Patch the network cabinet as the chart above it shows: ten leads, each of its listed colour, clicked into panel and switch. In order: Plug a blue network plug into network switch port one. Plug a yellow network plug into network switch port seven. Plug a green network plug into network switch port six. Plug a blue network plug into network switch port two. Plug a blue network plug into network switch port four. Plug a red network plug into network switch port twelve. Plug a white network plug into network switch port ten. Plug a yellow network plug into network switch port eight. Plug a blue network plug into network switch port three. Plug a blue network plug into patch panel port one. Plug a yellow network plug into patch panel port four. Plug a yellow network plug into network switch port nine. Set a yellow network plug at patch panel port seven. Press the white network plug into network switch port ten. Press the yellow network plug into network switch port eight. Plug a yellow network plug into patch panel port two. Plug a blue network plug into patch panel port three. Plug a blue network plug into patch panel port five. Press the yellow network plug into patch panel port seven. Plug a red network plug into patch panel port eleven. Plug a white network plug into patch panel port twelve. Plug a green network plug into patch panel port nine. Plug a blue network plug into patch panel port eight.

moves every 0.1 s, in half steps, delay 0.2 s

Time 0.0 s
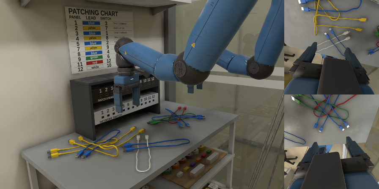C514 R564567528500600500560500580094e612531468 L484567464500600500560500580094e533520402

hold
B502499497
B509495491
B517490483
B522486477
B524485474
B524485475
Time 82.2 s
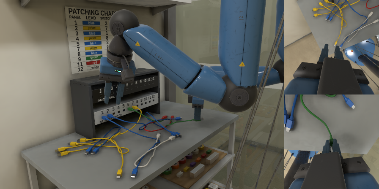C514 R565596513502595530519470594012e635534459 L476546416477592532597517520024e556534385

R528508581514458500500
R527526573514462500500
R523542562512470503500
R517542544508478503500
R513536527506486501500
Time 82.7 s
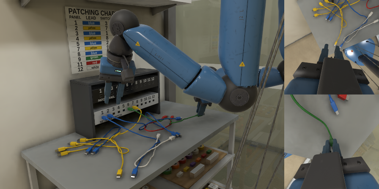C514 R573600534489591539484459590012e635534456 L476546416477592532597517520024e556534385

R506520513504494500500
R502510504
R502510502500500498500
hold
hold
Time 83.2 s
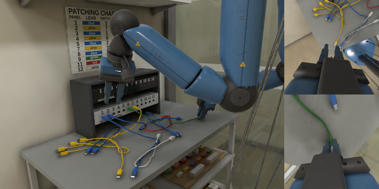C514 R574605539484589542476455586012e634534456 L476546416477592532597517520024e556534385

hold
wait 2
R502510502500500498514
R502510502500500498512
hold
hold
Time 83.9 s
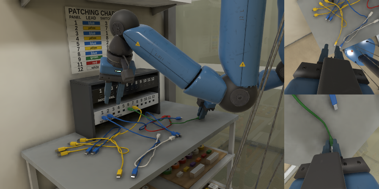C514 R574605539484589542475455586012e634534456 L476546416477592532597517520024e556534385

hold
hold
R499490494
R502470484498498500500
R496458468496488500500
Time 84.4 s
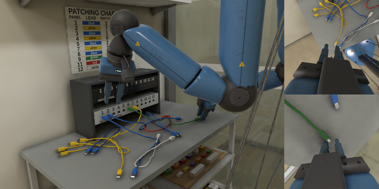C514 R575607539484590542475456586024e634534456 L476546416477592532597517520024e556535385

R476460452492466499500
R459468444488446497500
R455478445485438496500
R454484449485436494500
R454486455487436491500
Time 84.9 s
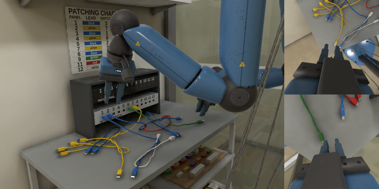C514 R569597528475592529450462578024e637533453 L476546416477592532597517520024e556534385

R457486459487436490500
R459488459489438489500
R459488459491438489500
R461488456490436487500
R461490456492438487500
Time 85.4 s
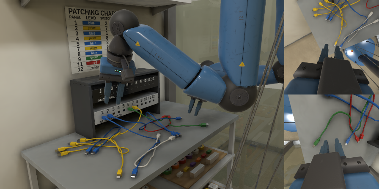C514 R557593516475597502411476538024e630534462 L476546416477592532597517520024e556534385

R459490457494438487500
R458490455496438484500
R454490453498438484500
R452492449500440486500
R451496445503444488500
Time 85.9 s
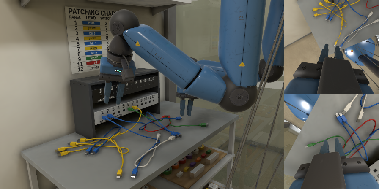C514 R546590503493599487403491480024e616534470 L476546416477592532597517520024e556534385

R460506452501456490500
R481522472501476494500
R497530488500492498500
R502518498
hold
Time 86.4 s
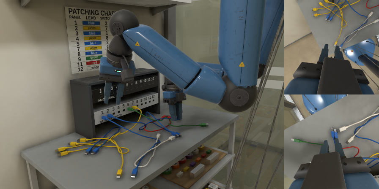C514 R536593492508599489417500444023e606532471 L475546416477592532597517520024e556534385

hold
L500500500
R503506494502500502492
R510518481506502503500
R516528468509504505500
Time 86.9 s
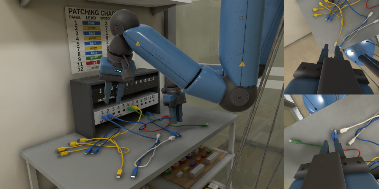C514 R536594492508599488417500444023e607532471 L476546416477592532597517520024e556534385

R520532463509504507500
R516534466509504507500
R511536475507504505500
R506536483
R503532494
